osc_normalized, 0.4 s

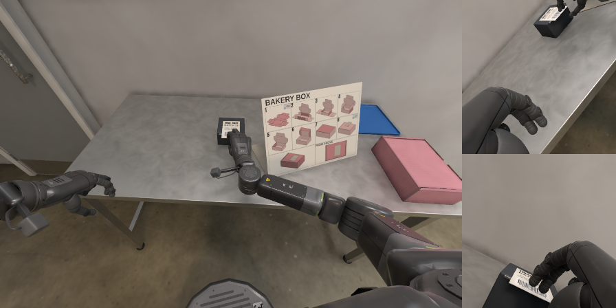R 604 -128 884, 76 8 -65, 65 -17 74, 26, tips 15 26 124, 23 67 125, 6 67 125, -10 40 66, -21 39 60. L 387 270 952, 7 -5 -100, -81 57 -9, 41, tips 15 -19 125, 24 -75 125, 6 -75 126, -10 -40 66, -21 -40 59. Base. Head -12 46. Camera 83 -15 1402, 66 -15 -74, -21 -98 1

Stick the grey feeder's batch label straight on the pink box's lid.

[0.210, -0.048, -0.043, 0.000, 0.000, 0.000, 0.44, 0.000, 0.000, 0.000, 0.000, 0.000, 0.000, 0.000, 0.000, 0.000, 0.000, 0.000, 0.000, 0.000, 0.000, 0.000, 0.001, 0.001, 0.000, 0.000, 0.000, 0.000, 0.14, 0.000, 0.000, 0.000, 0.000, 0.000, 0.000, 0.000, 0.000, 0.000, 0.000, 0.000, 0.000, 0.000, 0.000, 0.000, 0.000, 0.000, 0.000, 0.000, 0.000]
